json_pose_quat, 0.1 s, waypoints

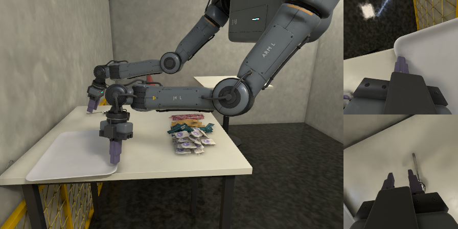R 642 -531 48, 35 -13 -93, -36 -93 0, 40. L 529 31 32, 12 18 -98, 84 -54 0, 0. Base. Camera 506 740 407, -22 -93 -31, -97 23 0
{"right": {"position": [0.642, -0.531, 0.048], "rotation": [0.034, 0.966, -0.177, 0.186], "gripper": 0.040}, "left": {"position": [0.529, 0.031, 0.032], "rotation": [0.049, -0.873, -0.477, -0.094], "gripper": 0.000}, "base": [0.000, 0.000, 0.000]}

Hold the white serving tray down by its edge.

{"right": {"position": [0.642, -0.531, 0.049], "rotation": [0.032, 0.967, -0.176, 0.184]}, "left": {"position": [0.529, 0.031, 0.030]}}
